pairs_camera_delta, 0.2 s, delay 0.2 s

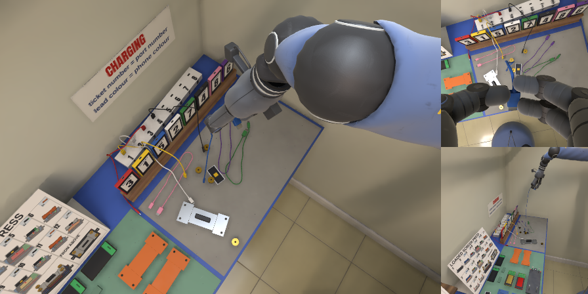R 26 -67 593, -25 18 95, 80 -52 31, 5, tips 0 -17 159, 15 7 161, -15 15 160. Base. Camera 1880, 1 -35 -94

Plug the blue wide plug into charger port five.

position x=+12 y=-56 z=+19 rotation rx=+2.4 ry=-1.0 rz=-9.2 grip=-5 thumb thumb_x=+0 thumb_y=+4 thumb_z=-3 index index_x=+0 index_y=-5 index_z=-3 middle middle_x=+0 middle_y=-3 middle_z=-2 | base forward=+0 left=+0 turn_left=+0.0
